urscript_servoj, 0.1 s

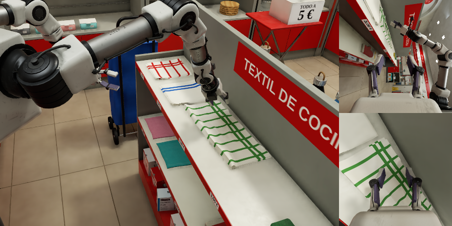R joints 111 27 80 34 8 99, 694 -503 978, 54 -19 -82, 20 -92 35, 52. L joints 93 -12 75 106 -83 99, 584 -75 1010, 9 -99 -5, -13 -6 99, 60. Torso joints 811. Camera -372 -755 1686, 74 33 -59, 43 -90 3
servoj([1.9419, 0.4782, 1.3980, 0.5918, 0.1324, 1.7196]) # right
rq_move(116) # right
servoj([1.6255, -0.2181, 1.3144, 1.8502, -1.4423, 1.7309]) # left
rq_move(96) # left
set_torso([0.811])

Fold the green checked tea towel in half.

servoj([1.9646, 0.5470, 1.4035, 0.3816, 0.0310, 1.6258]) # right
rq_move(105) # right
servoj([1.6251, -0.2176, 1.3135, 1.8497, -1.4420, 1.7317]) # left
